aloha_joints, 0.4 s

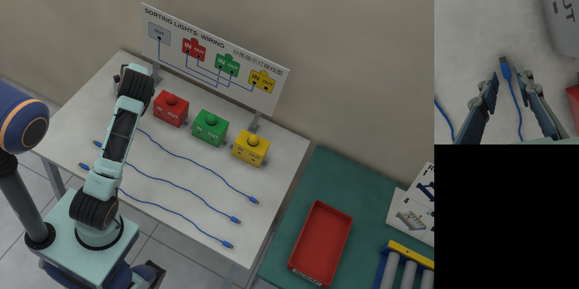R joints -6 48 24 93 -19 41 -48, 529 236 45, 1 10 -99, 100 -10 0, 31. Torso joints 378. Base. Camera -347 -420 1468, 55 16 -82, 45 -88 13
[-0.098, 0.835, 0.422, 1.624, -0.337, 0.709, -0.836, 0.22, 0.378, 0.000, 0.000, 0.000]

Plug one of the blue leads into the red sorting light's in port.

[-0.113, 0.869, 0.405, 1.629, -0.352, 0.666, -0.824, 0.22, 0.378, 0.000, 0.000, 0.000]
